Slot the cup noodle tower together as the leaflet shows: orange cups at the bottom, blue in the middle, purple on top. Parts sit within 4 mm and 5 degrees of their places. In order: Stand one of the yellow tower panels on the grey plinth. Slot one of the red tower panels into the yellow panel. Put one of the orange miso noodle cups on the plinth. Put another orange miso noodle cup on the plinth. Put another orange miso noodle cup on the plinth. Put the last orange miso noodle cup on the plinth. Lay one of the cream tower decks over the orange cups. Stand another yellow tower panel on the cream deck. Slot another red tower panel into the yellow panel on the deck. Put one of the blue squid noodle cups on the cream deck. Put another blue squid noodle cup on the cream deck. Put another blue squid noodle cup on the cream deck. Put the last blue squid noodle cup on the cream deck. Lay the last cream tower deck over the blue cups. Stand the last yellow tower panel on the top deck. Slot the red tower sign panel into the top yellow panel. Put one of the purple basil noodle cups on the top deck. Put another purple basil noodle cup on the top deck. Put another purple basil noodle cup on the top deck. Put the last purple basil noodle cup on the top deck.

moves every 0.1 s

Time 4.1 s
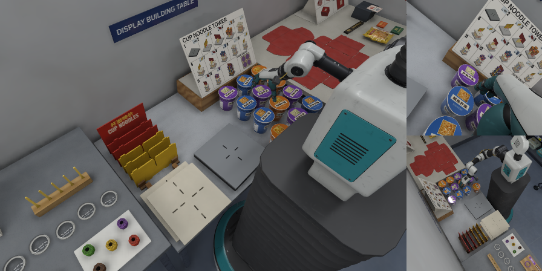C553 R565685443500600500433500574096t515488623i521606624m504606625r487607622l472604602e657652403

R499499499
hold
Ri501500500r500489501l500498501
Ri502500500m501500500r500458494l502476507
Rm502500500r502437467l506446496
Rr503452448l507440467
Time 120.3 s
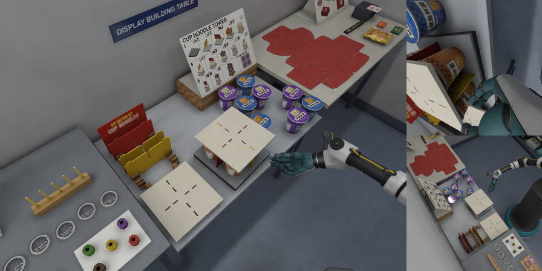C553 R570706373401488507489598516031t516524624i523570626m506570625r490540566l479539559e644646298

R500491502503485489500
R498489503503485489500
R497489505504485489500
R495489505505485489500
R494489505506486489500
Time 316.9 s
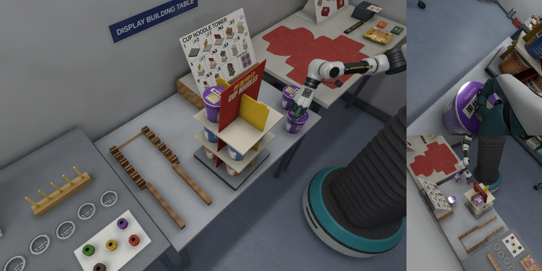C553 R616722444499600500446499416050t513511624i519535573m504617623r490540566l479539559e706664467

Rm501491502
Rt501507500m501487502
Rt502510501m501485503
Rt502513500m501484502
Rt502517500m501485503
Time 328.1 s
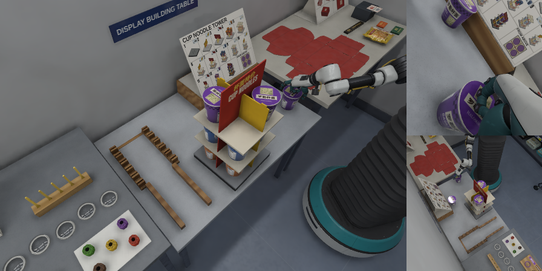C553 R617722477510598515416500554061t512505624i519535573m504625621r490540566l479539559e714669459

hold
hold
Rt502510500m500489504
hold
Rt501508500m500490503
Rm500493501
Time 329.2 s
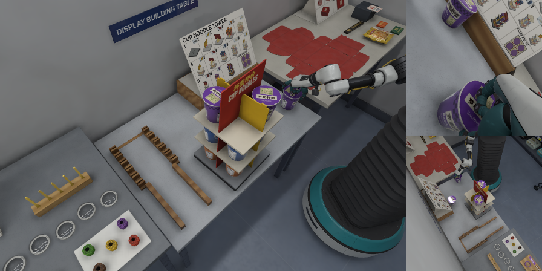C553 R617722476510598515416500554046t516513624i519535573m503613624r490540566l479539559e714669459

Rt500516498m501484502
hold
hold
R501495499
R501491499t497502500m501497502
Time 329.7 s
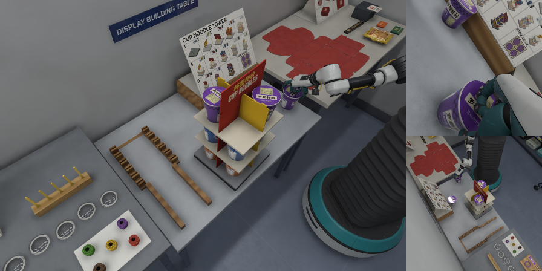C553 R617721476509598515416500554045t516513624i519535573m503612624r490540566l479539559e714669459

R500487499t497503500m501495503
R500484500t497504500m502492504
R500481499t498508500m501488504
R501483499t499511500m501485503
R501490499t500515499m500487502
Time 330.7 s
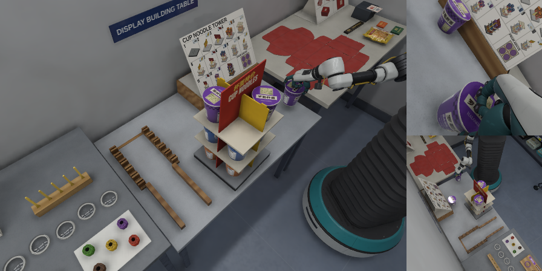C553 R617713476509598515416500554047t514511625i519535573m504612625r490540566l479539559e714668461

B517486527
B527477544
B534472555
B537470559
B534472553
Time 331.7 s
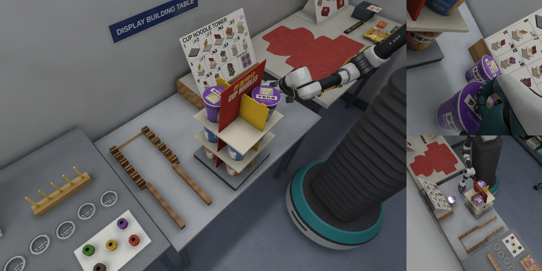C553 R575713455505598517405499532047t514512625i519535573m504612625r490540566l479539559e672668464

hold
hold
hold
hold
hold
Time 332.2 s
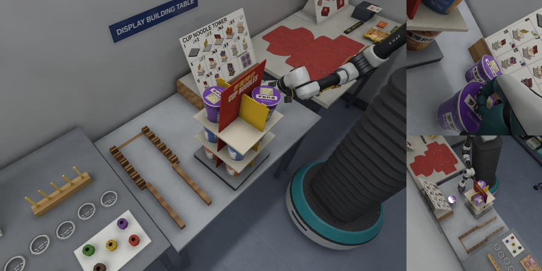C553 R573714456506598517405500532047t514512625i519535573m504612625r490540566l479539559e671668464

hold
R501498499
R498492498
R493480496
R487466494
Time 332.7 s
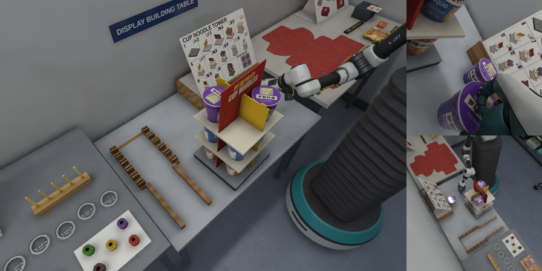C553 R572708454505598517405500532047t514512625i519535573m504612625r490540566l479539559e670668464

R483455492
R481450491501499500500
R481447491
R482448491
R482447491
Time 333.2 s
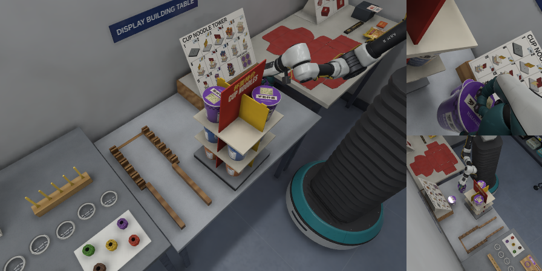C553 R561681450505598517405499531047t514512625i519535573m504612625r490540566l479539559e655664460

R482447491501499500500
R483448490
R483448489501499500500
R483447488501498500500
R484447486501498501500
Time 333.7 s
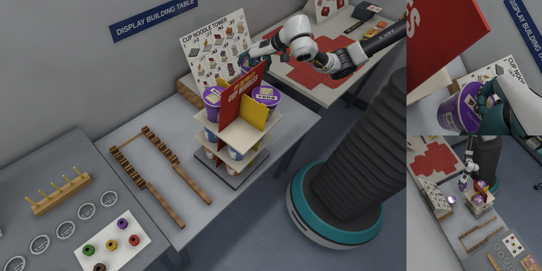C553 R552657445505598519404499529047t514512625i519535573m504612625r490540566l479539559e636654449

R484448484501497501500
R485448483501497501500
R485449481500496501500
R485449479500495502500
R486450478500495502500
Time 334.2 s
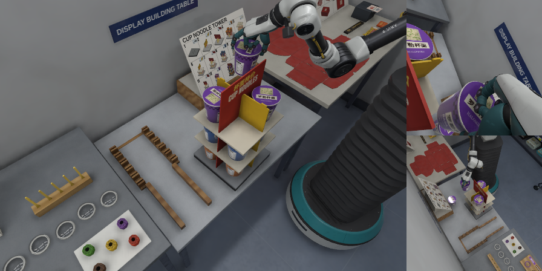C553 R542627435501598519402497522047t514512625i519535573m504612625r490540566l479539559e621638433

R487451475500495501500
R488452472500494501500
R490454468499494501500
R493459464499494501500
R498464459499494501500
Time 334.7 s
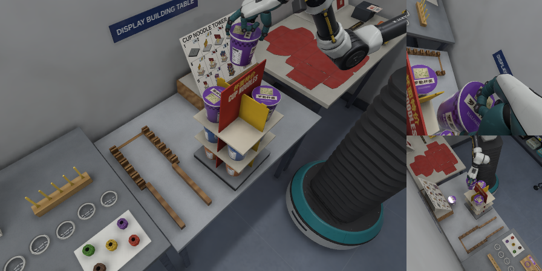C553 R536604418499598518401497511047t514512625i519535573m504612625r490540566l479539559e613616417

R503470453499494500500
R507478449499495499500
R511488448499496498500
R512500448499497498500
R509514450500497499500
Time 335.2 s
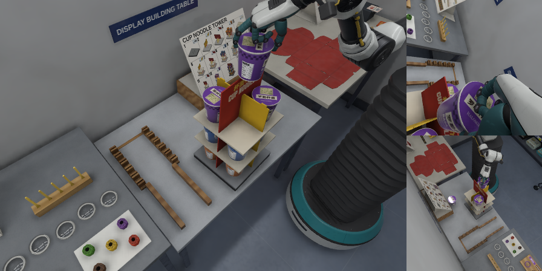C553 R540598390500599517400500503047t514512625i519535573m504612625r490540566l479539559e618604401

R503526457500497499500
R497535468500497500500
R494534479
R495527488500499501500
R497515494500499501500
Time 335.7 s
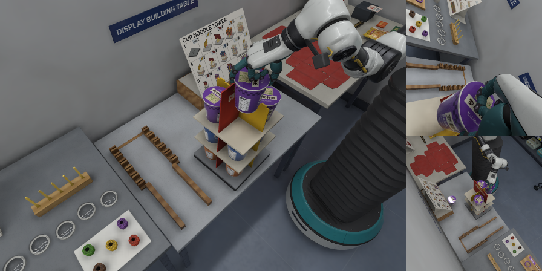C553 R537614377500598518400500500047t514512625i519535573m504612625r490540566l479539559e623610395

R500504497
hold
hold
hold
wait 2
R502498500
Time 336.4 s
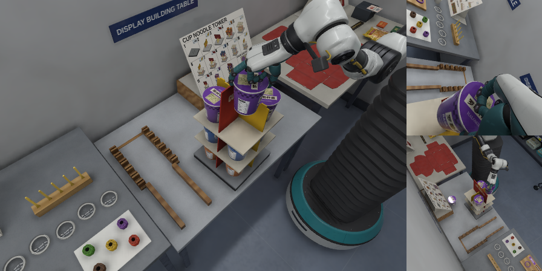C553 R537616377499598518400500499047t514512625i519535573m504612625r490540566l479539559e623611395

R503498500
hold
hold
hold
R502509500
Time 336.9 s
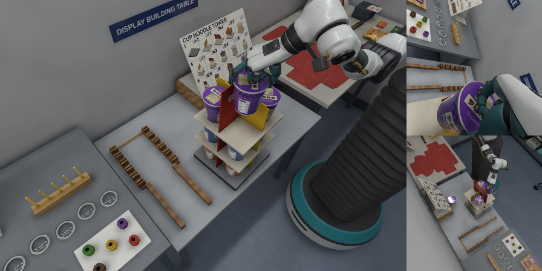C553 R537616377499598518400500499047t514512625i519535573m504612625r490540566l479539559e623611395

R503521500
R502532499
R501538499
R501543499
R502542499
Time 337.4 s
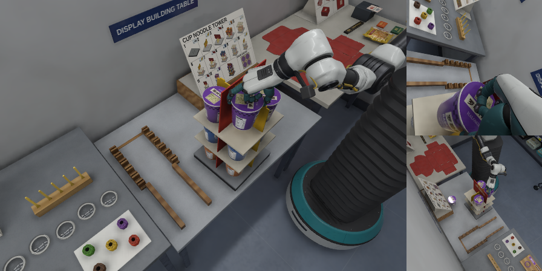C553 R537635377500598518400500499047t514512625i519535573m504612625r490540566l479539559e627623396

R502536499
R503530499
R503521500
R502514500500500501500
R501506500
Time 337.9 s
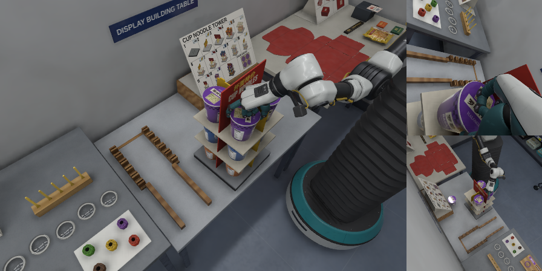C553 R538651377499598518400499499047t514512625i519535573m504612625r490540566l479539559e631631398

hold
R502498499
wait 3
Rt496488499m500513496
Rt495482498m500515494
Rt496481498m500515494
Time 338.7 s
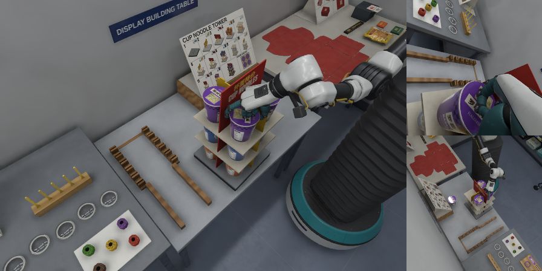C553 R538651377499598518400499499061t511502624i519535573m504622622r490540566l479539559e631631398

Rt499495499m500508497
Rt501506501m500500501
Rt502510501m500497502
hold
hold
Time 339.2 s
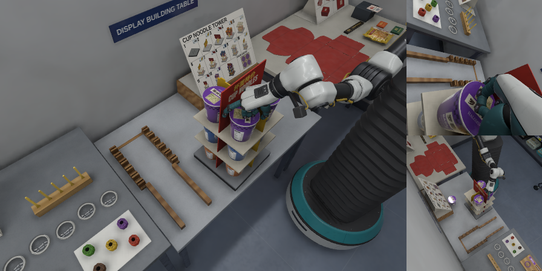C553 R538651377499598518400499499062t511504624i519535573m504626621r490540566l479539559e631631398

Rm500499500
Rt500501500
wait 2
R502494500
R502488500
R502481500
R503475499
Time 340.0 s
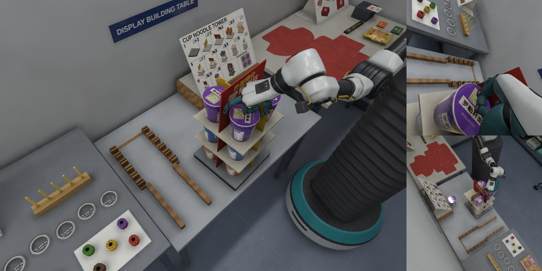C553 R538645377499598518400499499060t511505624i519535573m504625621r490540566l479539559e630630398

R510465500501499501500
R518456502502497503500
R523455512503497503500
R524458524503497502500
R519467537
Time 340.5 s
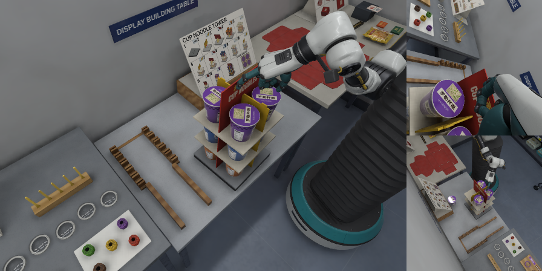C553 R546626382494598521400495494060t511505624i519535573m504625621r490540566l479539559e631628395

R513478546501500500500
R508488552
R505497553502501499500
R501505552
R498513549502500500500
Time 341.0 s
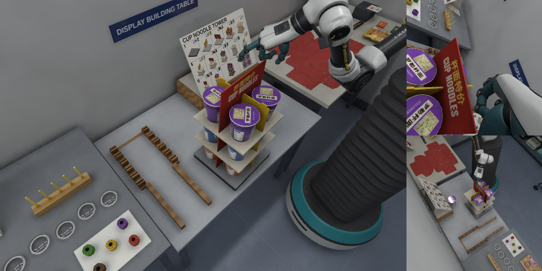C553 R549622412494597523400495495060t511505624i519535573m504625621r490540566l479539559e625635411

R495522546
R492528542502499500500
R489533538502499500500
R487535533502499501500
R487538531502498501500
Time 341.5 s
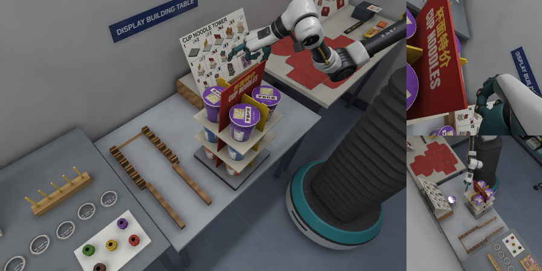C553 R543640434493596526400495493060t511505624i519535573m504625621r490540566l479539559e627645436

R489540530
R491541529500498500500
R492541528500497500500
R493542528499497500500
R494543527499497499500
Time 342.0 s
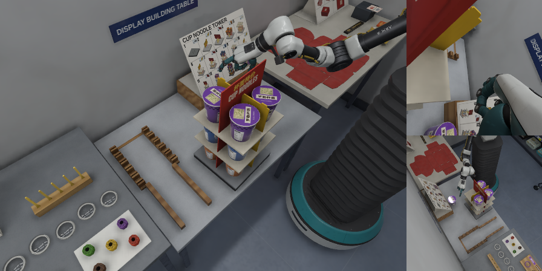C553 R537664450493596526401496488060t511505624i519535573m504625621r490540566l479539559e634651457

R495543527499497498500
R496544528498497498500
R497543528498497498500
R499543527498497498500
R501544527497497498500
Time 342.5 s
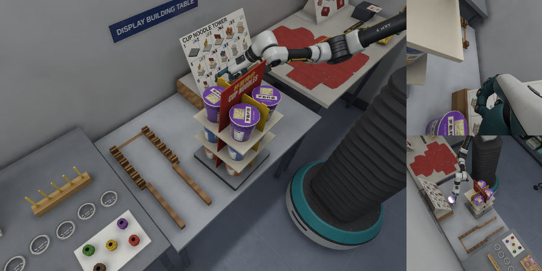C553 R535687463497597522402500483060t511505624i519535573m504625621r490540566l479539559e639651468

R502543528497497499500
R504541527498498500500
R506537526498499501500
R506529520498499501500
R505519513
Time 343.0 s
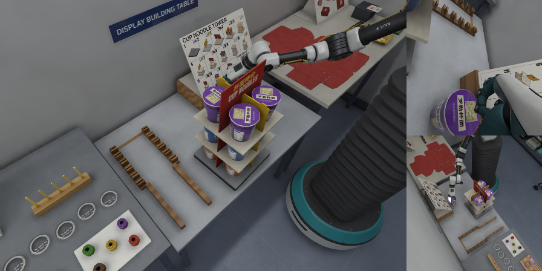C553 R537709478497598517402500479060t511505624i519535573m504625621r490540566l479539559e641650473

R503508506
hold
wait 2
R501498500
R500502500
R500510499
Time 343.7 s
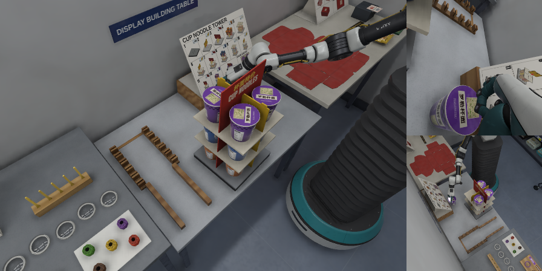C553 R537712479497598517402500479060t511505624i519535573m504625621r490540566l479539559e641650472

R500515498
R500517499
R500515499500500501500
R501513499
R501508499
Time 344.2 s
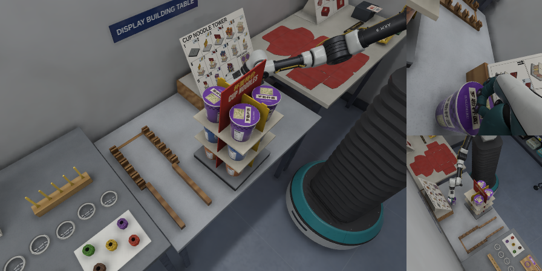C553 R536721479496598517402500479060t511505624i519535573m504625621r490540566l479539559e637651466

hold
hold
hold
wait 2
R502497499
hold
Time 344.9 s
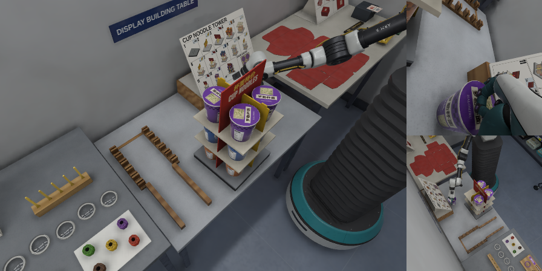C553 R536722479496598517402500479060t511505624i519535573m504625621r490540566l479539559e637650466

hold
hold
Rt502510500m500488504
hold
Rt501508500m500490503
Rt501505500m500491501
